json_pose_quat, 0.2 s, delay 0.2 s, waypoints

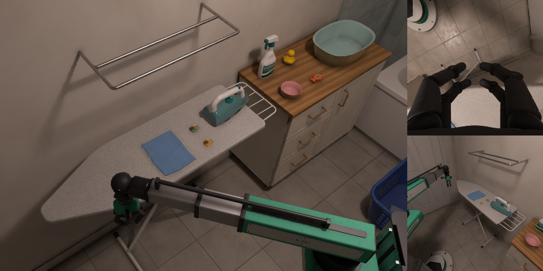R 794 -100 133, 0 1 -100, 93 36 0, 23, tips 18 -24 145, 18 16 145, -18 16 145, -18 -16 145. Camera 471 579 1487, 5 -64 -76, -99 -12 3
{"arm": {"position": [0.794, -0.100, 0.133], "rotation": [0.001, -0.564, -0.826, -0.003], "gripper": 0.023, "thumb": [0.018, -0.024, 0.145], "index": [0.018, 0.016, 0.145], "middle": [-0.018, 0.016, 0.145], "ring": [-0.018, -0.016, 0.145]}}

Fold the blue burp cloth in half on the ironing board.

{"arm": {"position": [0.756, -0.183, 0.133], "rotation": [-0.001, -0.686, -0.728, -0.001], "gripper": 0.029, "thumb": [0.018, -0.023, 0.146], "index": [0.018, 0.023, 0.147], "middle": [-0.018, 0.023, 0.147], "ring": [-0.018, -0.023, 0.147]}}
